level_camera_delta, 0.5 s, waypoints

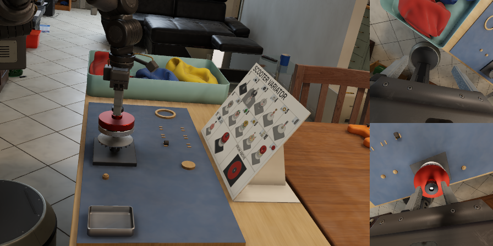R -124 462 1116, 0 100 1, 6 1 -100, 48. L -319 299 1624, 0 100 0, 52 0 -85, 110. Base. Camera 623, 5 40 92, 99 -13 0

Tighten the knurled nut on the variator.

R500501500500500500486 B500500500
